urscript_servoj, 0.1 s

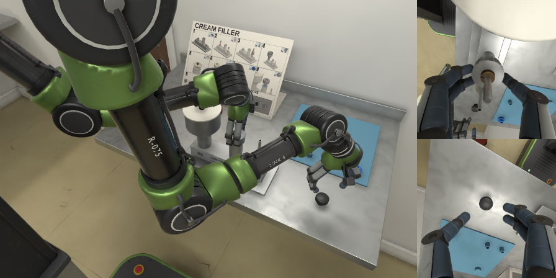R joints 34 -1 101 -19 -65 -150, 428 -500 102, 0 0 -100, -47 88 0, 58, tips 0 -38 146, 12 37 146, -12 37 146. L joints -56 25 76 -34 -81 -119, 447 -222 155, -2 -1 -100, 100 8 -2, 44, tips 0 33 145, 12 -30 146, -12 -26 145. Torso joints 816. Base. Camera -115 -448 754, 61 35 -71, 47 -88 -4
servoj([0.6017, -0.0108, 1.7616, -0.3311, -1.1261, -2.6179]) # right
rq_move(137) # right
set_thumb([0.000, -0.038, 0.146]) # right
set_index([0.012, 0.037, 0.146]) # right
set_middle([-0.012, 0.037, 0.146]) # right
servoj([-0.9820, 0.4302, 1.3305, -0.5905, -1.4101, -2.0811]) # left
rq_move(166) # left
set_thumb([0.000, 0.033, 0.145]) # left
set_index([0.012, -0.030, 0.146]) # left
set_middle([-0.012, -0.026, 0.145]) # left
set_torso([0.816])
set_base([0.000, 0.000, 0.0000])

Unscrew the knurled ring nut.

servoj([0.6284, -0.0649, 1.8844, -0.3445, -1.2047, -2.6032]) # right
servoj([-1.0004, 0.5525, 1.1345, -0.7038, -1.7491, -1.5341]) # left
rq_move(199) # left
set_thumb([0.000, 0.019, 0.141]) # left
set_index([0.012, -0.022, 0.144]) # left
set_middle([-0.012, -0.019, 0.144]) # left
set_base([0.000, 0.000, 0.0003])
